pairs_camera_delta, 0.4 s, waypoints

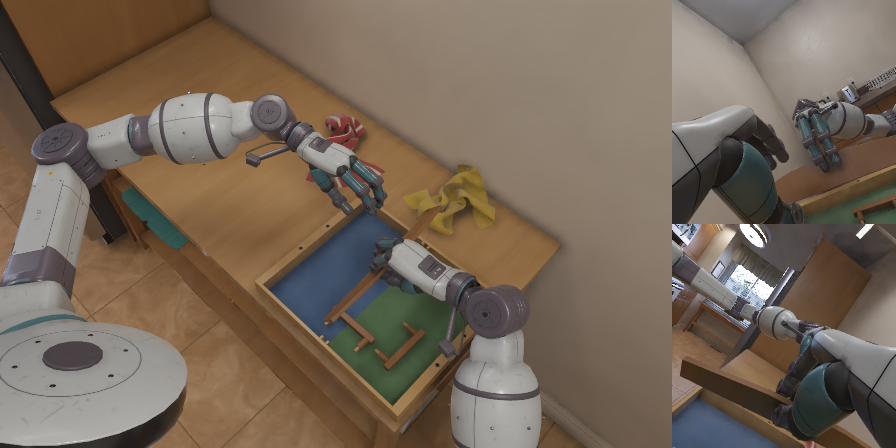R 89 88 1058, -42 12 90, -58 -80 -17, 2, tips 21 44 153, 30 65 155, 6 68 154. L 46 -36 1090, 52 77 37, -61 4 79, 58, tips 22 -19 153, 30 -97 155, 6 -97 154. Base. Camera 1114, -1 -59 -81

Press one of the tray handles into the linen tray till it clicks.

R: position x=+56 y=+45 z=-32 rotation rx=-11.4 ry=+9.3 rz=-6.2 grip=-2 thumb thumb_x=+3 thumb_y=+31 thumb_z=-13 index index_x=-2 index_y=-22 index_z=-10 middle middle_x=+1 middle_y=-9 middle_z=-4 | L: position x=-16 y=+13 z=-6 rotation rx=+2.2 ry=-14.2 rz=-7.9 grip=-6 thumb thumb_x=+0 thumb_y=-4 thumb_z=+0 index index_x=+0 index_y=+4 index_z=+0 middle middle_x=+0 middle_y=+3 middle_z=+0 | base forward=+0 left=+0 turn_left=+0.0
